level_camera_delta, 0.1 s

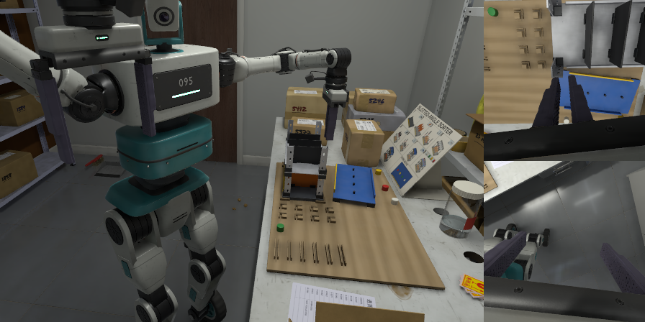R -202 196 477, 0 100 0, -64 0 -76, 128. L 305 416 1069, 0 100 -1, 1 1 100, 15. Base. Camera 684, 0 44 90, 100 -1 0

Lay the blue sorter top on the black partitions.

R500500500 L517521527501470500500
